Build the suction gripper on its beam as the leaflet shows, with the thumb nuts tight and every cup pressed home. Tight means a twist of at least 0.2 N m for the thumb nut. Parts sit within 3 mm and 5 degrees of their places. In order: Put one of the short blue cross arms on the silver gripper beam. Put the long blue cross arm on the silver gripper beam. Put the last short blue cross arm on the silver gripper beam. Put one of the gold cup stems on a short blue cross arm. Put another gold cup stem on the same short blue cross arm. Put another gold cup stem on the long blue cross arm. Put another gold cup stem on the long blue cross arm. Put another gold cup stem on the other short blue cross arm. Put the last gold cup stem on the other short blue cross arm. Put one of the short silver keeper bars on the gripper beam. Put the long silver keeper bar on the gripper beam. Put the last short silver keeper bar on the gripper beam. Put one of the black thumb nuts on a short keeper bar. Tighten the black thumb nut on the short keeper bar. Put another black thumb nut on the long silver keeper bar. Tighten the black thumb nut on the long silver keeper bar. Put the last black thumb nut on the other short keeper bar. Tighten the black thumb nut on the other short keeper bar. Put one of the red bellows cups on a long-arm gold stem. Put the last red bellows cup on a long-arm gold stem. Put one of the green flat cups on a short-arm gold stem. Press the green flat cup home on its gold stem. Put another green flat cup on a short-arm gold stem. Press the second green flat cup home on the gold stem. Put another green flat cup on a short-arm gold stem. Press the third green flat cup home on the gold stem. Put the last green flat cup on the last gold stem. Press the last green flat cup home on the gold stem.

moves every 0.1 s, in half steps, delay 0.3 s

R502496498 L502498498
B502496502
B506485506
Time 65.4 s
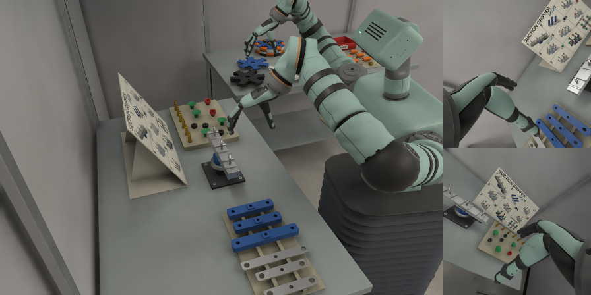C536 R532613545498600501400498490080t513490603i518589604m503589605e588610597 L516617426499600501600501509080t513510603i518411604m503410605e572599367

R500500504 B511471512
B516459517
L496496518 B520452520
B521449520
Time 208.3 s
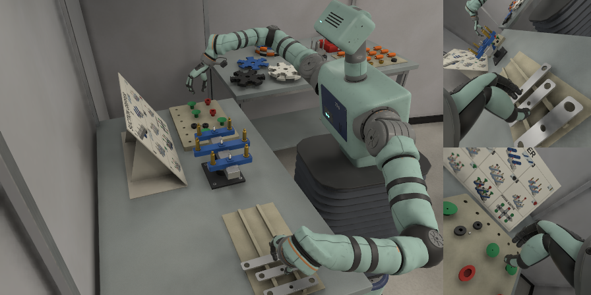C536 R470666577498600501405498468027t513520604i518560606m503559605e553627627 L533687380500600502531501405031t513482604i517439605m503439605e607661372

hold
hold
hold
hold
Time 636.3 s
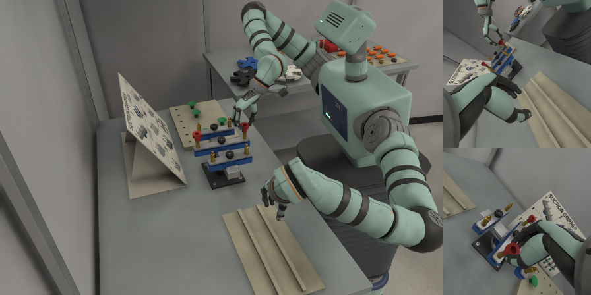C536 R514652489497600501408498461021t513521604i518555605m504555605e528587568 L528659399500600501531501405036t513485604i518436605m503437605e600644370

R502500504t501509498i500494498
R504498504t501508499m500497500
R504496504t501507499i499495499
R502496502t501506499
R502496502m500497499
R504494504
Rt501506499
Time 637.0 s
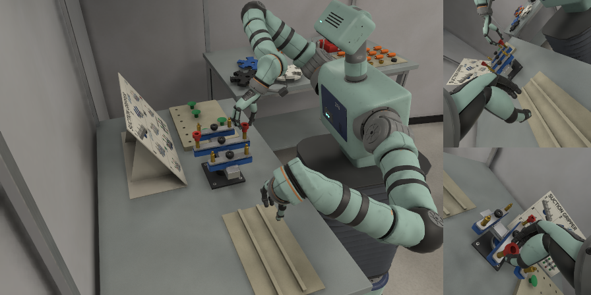C536 R514652489497600501408498461022t513521604i517556606m503555606e528587568 L528659399500600501531501405036t513485604i518436605m503437605e600644370

R502494502i500495499
Rt501505499
hold
Rm500498499
hold
Rt500505499i500496499
hold
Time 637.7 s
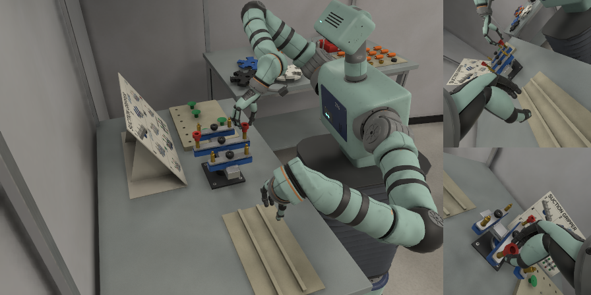C536 R514652489497600501408498461022t513520604i518556606m503555606e528586568 L528659399500600501531501405036t513485604i518436605m503437605e600644370

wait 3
R504492504
hold
hold
Ri499495498m501497499
hold
Rt500503499i500497499m500498499
Rt500501500i500500501m499500500
Rt500499500i500501500m499501500
R502496502t500498500i500501500m500502500
Rt500497500i500502500m500502500
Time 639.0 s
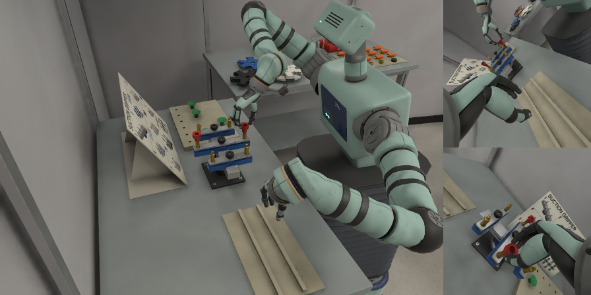C536 R514651489497600501408498461023t513520604i518557606m503556606e529586568 L528659399500600501531501405036t513485604i518436605m503437605e600644370

Rt500496500i500503500m500503500
Rt500492500i500509500m500509500
Rt500495500i500507499m501507499
hold
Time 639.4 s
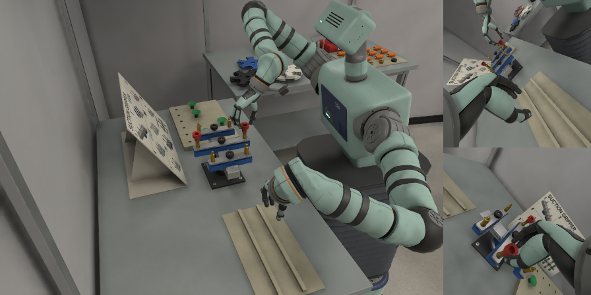C536 R514651489497600501408498461027t512518604i518559606m503558606e529586568 L528659399500600501531501405036t513485604i518436605m503437605e600644370

hold
hold
hold
hold
hold
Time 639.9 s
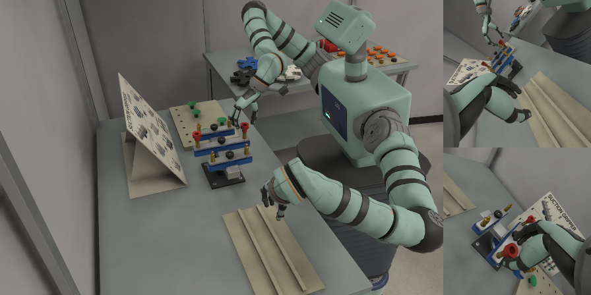C536 R514651489497600501408498461040t512513604i518566605m504566605e528586568 L528659399500600501531501405036t513485604i518436605m503437605e600644370

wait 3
R502498504
hold
R502498502
hold
Rt500498500i500502500m500503500
R502490502t500494500i500505500m500506500
R500482504
R498472510
R493464520
R481472543500498500500
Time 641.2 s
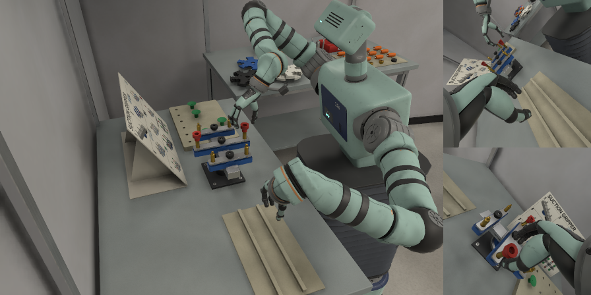C536 R514650489498600501408498461047t512510604i518569605m504570605e529586568 L528659399500600501531501405036t513485604i518436605m503437605e600644370

R470486565
R460496581500498500500
R458500587500496500500
R456500589500496500500
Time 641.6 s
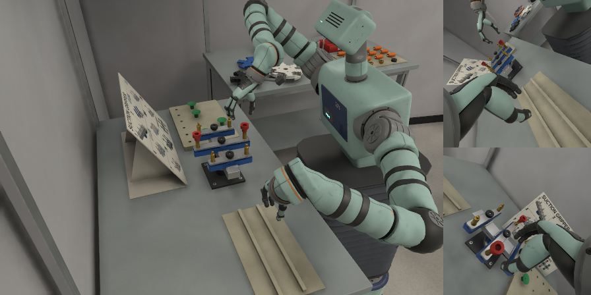C536 R511645496497600501408498460051t512507604i518571605m504571605e530585575 L528659399500600502531502405036t513485604i518436605m503437605e600644370

R454500589500496500500
R456502589502496500500
R456504591502496500500
R454504593
